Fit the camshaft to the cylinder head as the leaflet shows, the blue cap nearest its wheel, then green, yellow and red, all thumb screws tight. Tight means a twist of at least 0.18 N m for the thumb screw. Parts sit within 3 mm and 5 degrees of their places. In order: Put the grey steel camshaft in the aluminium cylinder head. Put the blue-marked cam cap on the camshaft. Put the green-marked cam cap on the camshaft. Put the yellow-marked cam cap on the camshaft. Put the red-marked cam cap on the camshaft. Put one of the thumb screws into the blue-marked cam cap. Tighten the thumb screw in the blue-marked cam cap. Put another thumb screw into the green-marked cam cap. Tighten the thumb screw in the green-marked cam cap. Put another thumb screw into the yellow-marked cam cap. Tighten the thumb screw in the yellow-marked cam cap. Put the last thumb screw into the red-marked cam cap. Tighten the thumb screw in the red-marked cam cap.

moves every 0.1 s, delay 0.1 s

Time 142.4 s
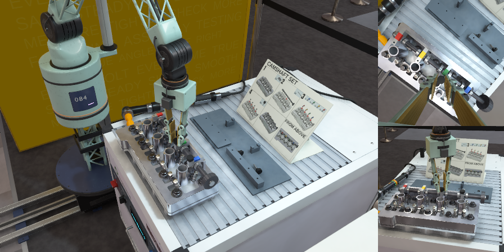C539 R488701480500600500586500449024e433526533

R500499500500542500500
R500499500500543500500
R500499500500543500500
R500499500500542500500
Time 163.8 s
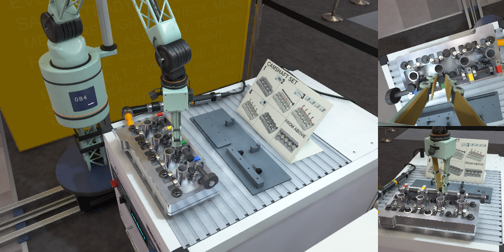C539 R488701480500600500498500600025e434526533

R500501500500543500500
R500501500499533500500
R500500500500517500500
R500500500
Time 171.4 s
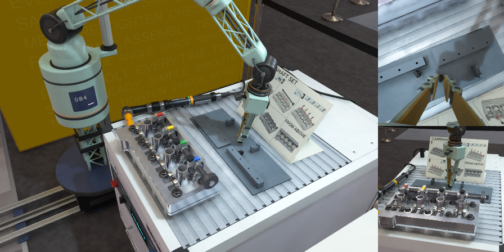C539 R558737526485599501506500600019e491574557

hold
hold
hold
hold
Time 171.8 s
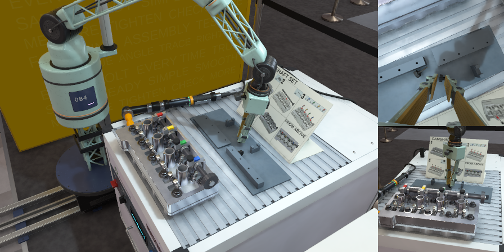C539 R558738526485599501506500600026e491574557

hold
R501489500
R501479500501499500500
R501479500503494497500
R500489498506488493500
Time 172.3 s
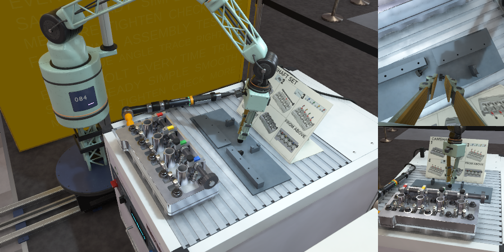C539 R559732526485599502505499600026e489571558

R499497498508485491500
R499497498509484490500
R499496498509484490500
R498496497510485491500
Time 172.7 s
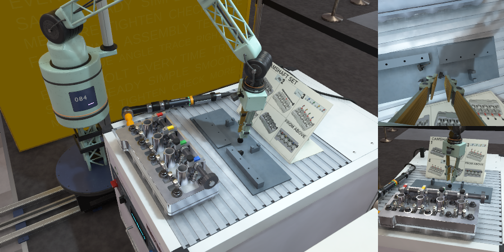C539 R558730525496599509483490598026e484565554

R499497497510485491500
R499498497510485491500
R499497497510485490500
R499498496510485490500
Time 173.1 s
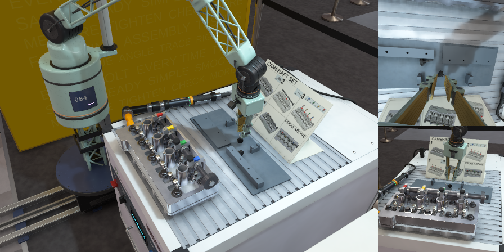C539 R558729524505598521460482590026e480564547

R499499496510484490500
R499499496509484490500
R499499496510485490500
R499499496510485491522
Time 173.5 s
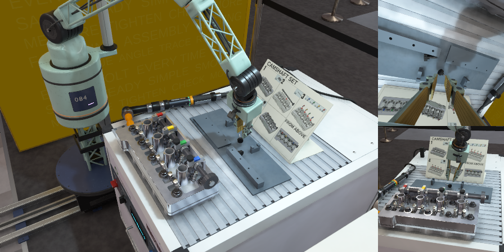C539 R557728523511593534439480576026e476566538

R499500496510485491500
R499499496510485490500
R498500495510485490500
R499500495510485490500
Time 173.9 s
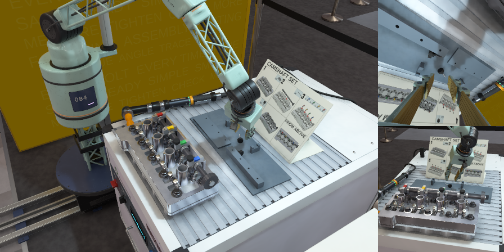C539 R557728521514586548421480558048e475572530

R499501496510485491500
R499502496510485491500
R499502496509484490500
R499501496509484490500
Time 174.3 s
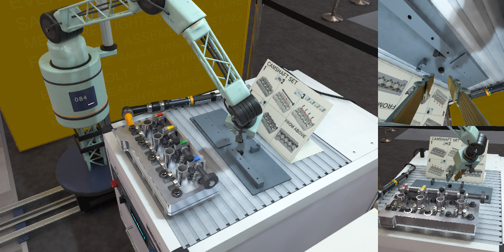C539 R557728520513579560410484540048e475582522

R499502497510485491500
R499504496510485491500
R499505497509486492500
R500506500508489493500
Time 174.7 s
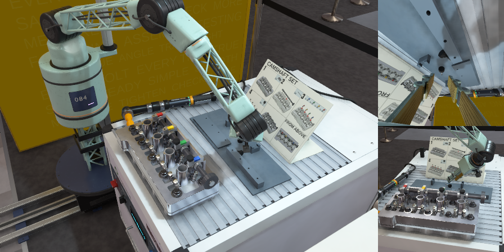C539 R556728518507569572401495515048e476596516

R500509503506493495500
R500512505
R500510505
hold
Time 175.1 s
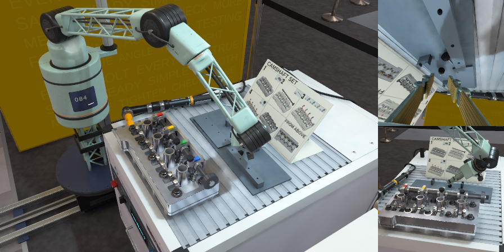C539 R556731518504564576400500505048e478607513

hold
hold
R500506503
R501511505499501500500
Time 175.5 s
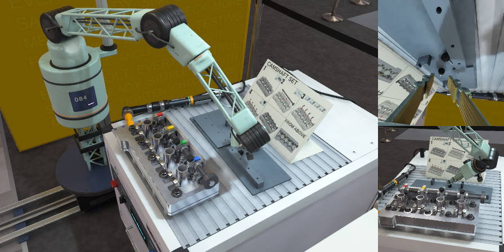C539 R556732519505564577400500506048e478607513

R501516507
R501515507
R500513506500500500500
R500509504
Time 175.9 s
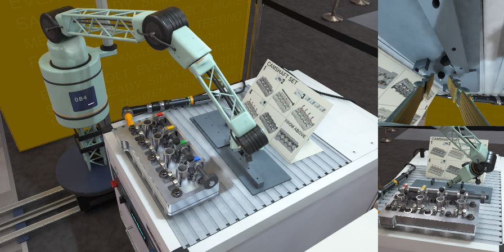C539 R557739522505564576400500507048e480609514

R500504501500500500500
hold
hold
R500500500500500500460
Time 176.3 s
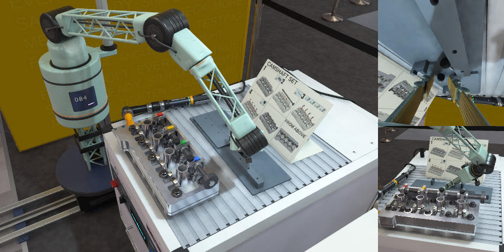C539 R557740523505564577400500506048e480611514

R500500500500500500460
R500500500500500500460
R500499500500500500465
hold
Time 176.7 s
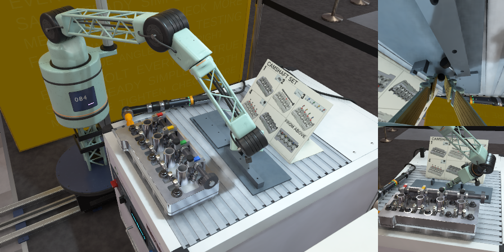C539 R557740523505564577400500506025e480611514

hold
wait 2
R500489500
R500477500499499499500
R499464499496495495500
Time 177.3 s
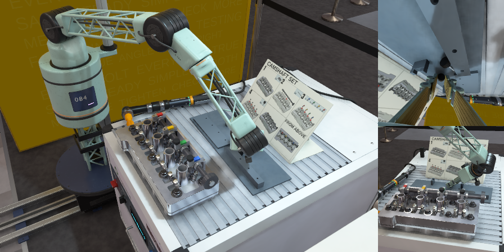C539 R557739523505564577400500507024e480610514

R498459500494490492500
R498459500493487490500
R497464500492486489500
R496468500492486488500
